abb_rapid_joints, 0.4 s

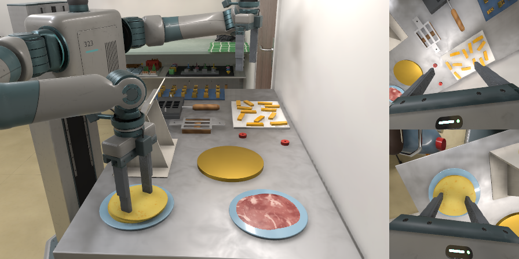R joints 90 64 -93 122 -92 87 -121, 496 -339 30, 0 0 -100, 0 100 0, 70. L joints 92 46 -64 109 -79 115 -113, 543 261 221, 0 0 -100, 0 100 0, 128. Torso joints 653. Camera 913 -831 478, -43 81 -41, 89 46 -2
T_ROB_R: MoveAbsJ [89.5,63.8,-92.6,122.4,-92.0,87.4,-121.4], vmax, fine, tool0;
T_ROB_R: g_MoveTo 69.5;
T_ROB_L: MoveAbsJ [91.6,45.6,-63.6,109.5,-79.1,115.3,-113.4], vmax, fine, tool0;
T_ROB_L: g_MoveTo 128.0;
Set_torso [653.3];

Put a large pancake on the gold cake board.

T_ROB_R: MoveAbsJ [89.3,63.7,-92.6,122.3,-92.2,87.2,-121.3], vmax, fine, tool0;
T_ROB_R: g_MoveTo 59.9;
T_ROB_L: MoveAbsJ [91.6,45.6,-63.6,109.4,-79.1,115.4,-113.4], vmax, fine, tool0;
